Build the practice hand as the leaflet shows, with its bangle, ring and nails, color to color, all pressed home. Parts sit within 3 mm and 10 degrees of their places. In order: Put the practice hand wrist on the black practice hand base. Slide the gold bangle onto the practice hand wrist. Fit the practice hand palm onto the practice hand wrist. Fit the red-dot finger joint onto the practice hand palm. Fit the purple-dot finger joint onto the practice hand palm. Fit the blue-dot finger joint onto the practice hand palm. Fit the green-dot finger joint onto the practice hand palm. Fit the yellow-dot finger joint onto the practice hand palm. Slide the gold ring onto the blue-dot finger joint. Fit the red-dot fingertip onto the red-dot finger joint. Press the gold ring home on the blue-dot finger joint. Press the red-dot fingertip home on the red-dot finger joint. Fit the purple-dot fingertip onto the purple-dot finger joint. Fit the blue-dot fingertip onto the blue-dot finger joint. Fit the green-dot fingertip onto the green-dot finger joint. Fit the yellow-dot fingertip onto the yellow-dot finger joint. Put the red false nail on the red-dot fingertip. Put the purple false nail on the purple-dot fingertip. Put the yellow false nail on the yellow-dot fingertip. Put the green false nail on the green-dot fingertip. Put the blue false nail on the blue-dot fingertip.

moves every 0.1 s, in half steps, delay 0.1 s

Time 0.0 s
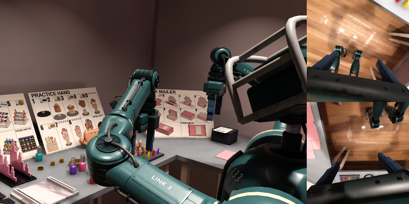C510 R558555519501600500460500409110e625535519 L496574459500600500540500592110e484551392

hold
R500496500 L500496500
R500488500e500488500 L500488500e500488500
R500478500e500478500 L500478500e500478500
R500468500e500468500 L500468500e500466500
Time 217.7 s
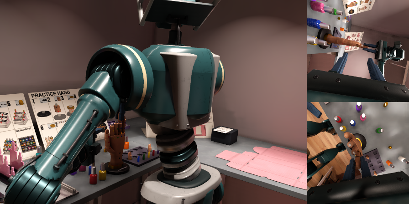C510 R470573555500600499434501575016e525502603 L456580514525500597500400500056e448569386

R498500499
hold
R500494500
R500490500
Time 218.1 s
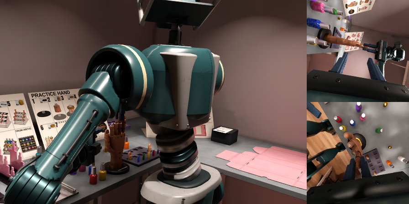C510 R470573555500600500434500575015e525502603 L456580514525500597500400500056e448569386

R500490500
R502492501
hold
R500502500
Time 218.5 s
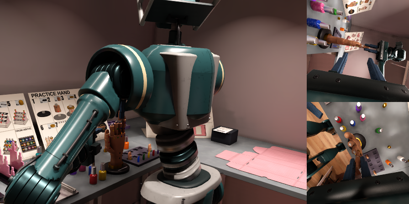C510 R470571555500600500434500575015e526501603 L456580514525500597500400500056e448569386

hold
R500504500
hold
hold
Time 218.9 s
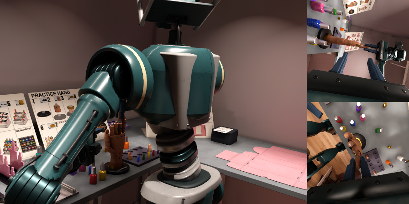C510 R470571555500600500434500575015e525502603 L456580514525500597500400500056e448569386

hold
R500502500
R500504500
R500506500
R500508500
R500508500
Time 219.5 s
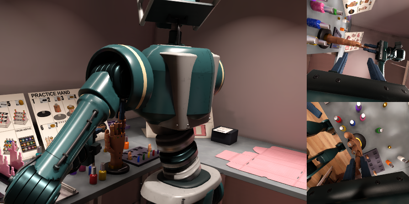C510 R470572555500600500434500575015e525502603 L456580514525500597500400500056e448569386

R500506500
R500504500
hold
hold
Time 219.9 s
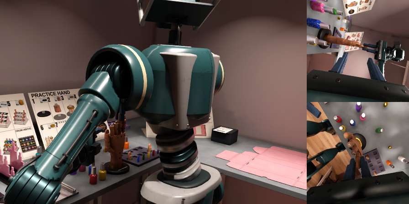C510 R470573555500600500434500575015e525503603 L456580514525500597500400500056e448569386

hold
R500502500
R498504499
R498508499
R498510501
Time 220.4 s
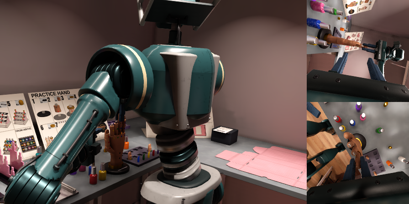C510 R470574555500600500434500575015e525503603 L456580514525500597500400500056e448569386

R499514502
R499516502
R499518502
R499520502
R499516502
R499514502
R499510502
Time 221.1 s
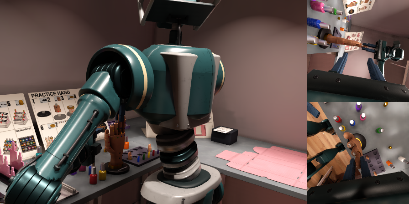C510 R470574555500600500434500575015e525503603 L456580514525500597501400500056e448569386

R499508502
hold
hold
R499508502500500500509
hold
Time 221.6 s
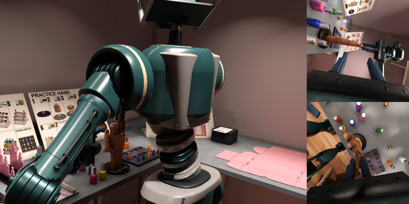C510 R470574555500600500434500575015e525503603 L456580514525500597500400500056e448569386

R499508502500500500509
R499506502500500500509
R499506502500500500509e501496498
hold
hold
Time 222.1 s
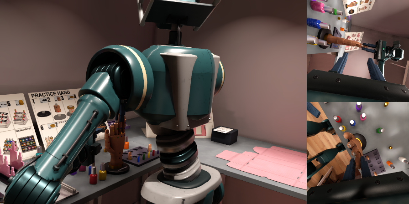C510 R470574555500600499434500575016e525503603 L456580514525500597500400500056e448569386

hold
R499504502
R499502502
R499500502
R500498500
R500494500
hold
R500492500500500500509
hold
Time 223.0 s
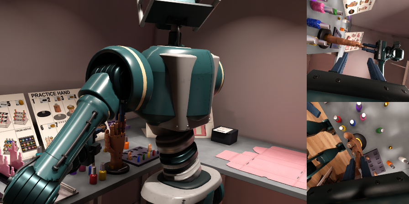C510 R470574555500600499434500575016e525502603 L456580514525500597500400500056e448569386

hold
hold
hold
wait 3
R500500500500500500490
